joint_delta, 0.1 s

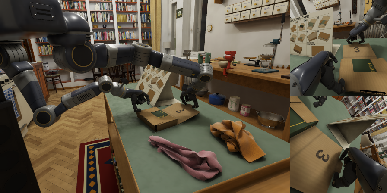R joints 15 85 108 49 -61 -86 -132, 565 -452 27, 18 -12 -98, 54 84 0, 29, tips 15 16 109, 16 77 109, 6 45 63, -10 43 56, -22 42 51. L joints -74 29 24 84 -24 -55 49, 417 -253 45, 10 -52 -85, -97 15 -20, 40, tips 15 -8 111, 15 -82 115, 7 -44 74, -10 -40 66, -21 -39 59. Torso joints 537. Base. Camera -268 -640 368, 83 46 -32, 48 -88 -4

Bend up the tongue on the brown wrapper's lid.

R465523504580521503437485t500507499i500495499m500499500r500499500l500500500 L497491499496494508506507t495506500i500501500m500500500r500500501l500500500 B500500500
